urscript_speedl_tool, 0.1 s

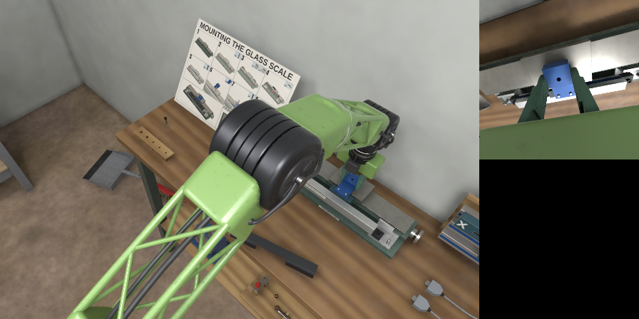R 318 906 637, 0 100 0, 73 0 -69, 39. Base. Camera 1851, 0 78 62, 100 0 0

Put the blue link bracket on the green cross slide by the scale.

speedl(in_tool([0.000, 0.000, 0.000, 0.00, 0.00, 0.00]), a=5)
rq_move(182)
set_base([0.000, 0.000, 0.00])
